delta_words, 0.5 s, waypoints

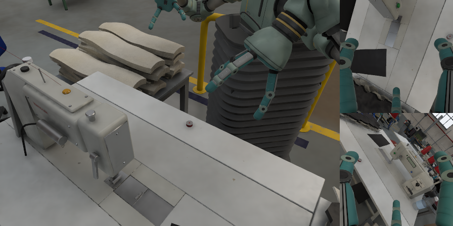R -33 312 967, -9 16 -98, -97 -22 5, 142, tips 0 -82 147, 71 41 147, -71 41 147. L 127 311 432, -58 80 -12, -14 5 99, 142, tips 0 82 147, 71 -41 147, -71 -41 147. Camera 623, -2 65 76, 100 2 0

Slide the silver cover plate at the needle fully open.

R up 58 near 1 L left 1 up 58
